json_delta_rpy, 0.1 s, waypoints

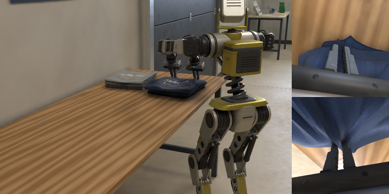R 529 -65 856, 27 -27 -92, 71 70 0, 11. L 644 50 856, 27 -26 -93, -71 -71 0, 12. Base. Camera -1638 1088 1457, 90 -33 -29, -34 -94 -1

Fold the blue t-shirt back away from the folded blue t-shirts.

{"right": {"position": {"x": 2.2, "y": 2.1, "z": -4.0}, "rotation": {"roll": 0.3, "pitch": 0.5, "yaw": 0.0}, "grip": 0.07}, "left": {"position": {"x": -2.7, "y": -2.8, "z": -4.0}, "rotation": {"roll": -0.1, "pitch": 0.3, "yaw": -0.4}, "grip": 0.07}, "base": {"forward": 0.0, "left": 0.1, "turn_left": 0.0}}
